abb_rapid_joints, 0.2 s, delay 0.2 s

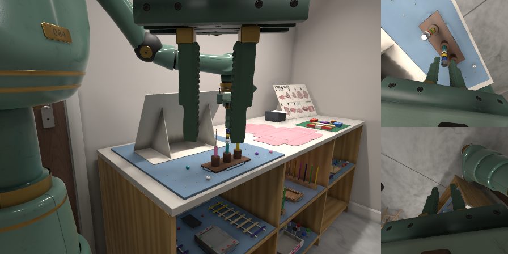R joints 23 6 -19 99 119 164 33, 417 -168 1102, 0 0 -100, -100 -8 0, 26. L joints 22 28 1 59 57 -100 19, 420 475 966, 0 0 -100, 5 -100 0, 21. Torso joints 596. Base. Camera 430 -345 1142, -18 96 -23, 98 18 0
T_ROB_R: MoveAbsJ [22.8,5.9,-19.2,99.1,119.3,164.4,33.5], vmax, fine, tool0;
T_ROB_R: g_MoveTo 25.6;
T_ROB_L: MoveAbsJ [21.5,28.4,0.7,58.9,57.4,-100.4,18.9], vmax, fine, tool0;
T_ROB_L: g_MoveTo 21.3;
Set_torso [596.2];
Set_base [0.0,0.0,0.0];

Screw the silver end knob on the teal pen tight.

T_ROB_L: MoveAbsJ [21.3,28.4,0.7,59.2,57.5,-100.6,19.0], vmax, fine, tool0;
T_ROB_L: g_MoveTo 18.3;
Set_base [0.0,0.2,0.0];
